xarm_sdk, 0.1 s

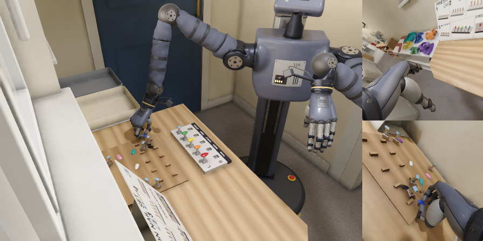R 322 -601 25, 2 -1 -100, 87 -49 2, 2, tips 18 34 106, 18 58 108, 7 44 65, -10 41 58, -22 41 52. L 527 24 276, 0 0 -100, -100 0 0, 96, tips 15 12 123, 21 -106 124, 4 -106 125, -13 -107 122, -28 -104 102. Base. Camera 1306 -228 873, -79 -16 -59, -18 98 -2
right.set_servo_cartesian([321.8, -600.6, 24.6, 178.7, 0.0, 60.9])
right.set_gripper_position(17)
right.move_thumb(17.6, 33.8, 106.2)
right.move_index(18.3, 57.8, 108.1)
right.move_middle(6.6, 43.7, 64.6)
right.move_ring(-9.9, 41.1, 57.8)
right.move_little(-21.6, 41.0, 52.3)
left.set_servo_cartesian([527.5, 23.6, 276.2, 179.9, 0.1, -90.0])
left.set_gripper_position(850)
left.move_thumb(15.1, 12.0, 123.1)
left.move_index(21.1, -105.7, 124.2)
left.move_middle(4.0, -106.2, 125.3)
left.move_ring(-12.5, -106.9, 121.6)
left.move_little(-28.1, -104.4, 102.2)
base.move(0.0, 0.0, 0.0)

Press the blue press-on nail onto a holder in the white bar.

right.set_servo_cartesian([318.5, -595.1, 50.8, 178.7, 0.0, 67.6])
right.set_gripper_position(0)
right.move_thumb(18.3, 37.4, 104.2)
right.move_index(19.0, 54.3, 105.9)
right.move_middle(6.6, 44.7, 64.0)
right.move_ring(-9.9, 43.0, 57.0)
right.move_little(-20.9, 40.8, 52.8)
left.set_servo_cartesian([527.1, 24.0, 276.3, 180.0, 0.0, -90.0])
